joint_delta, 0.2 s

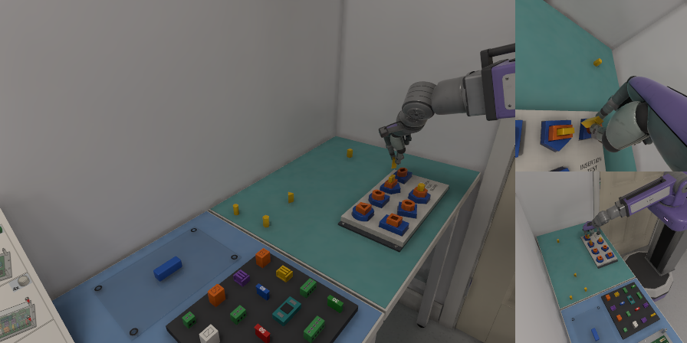R joints 6 71 15 -38 -50 47, 584 -140 847, -14 -18 -97, 79 -62 0, 0, tips 15 40 121, 16 61 122, 7 32 71, -8 28 64, -17 31 57. Torso joints 706. Base. Camera 280 704 1272, 63 -62 -47, -72 -69 -6

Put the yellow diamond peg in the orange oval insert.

R566489497537583384500t502514494i502487496m500500500r500500499l501500501 B500500500
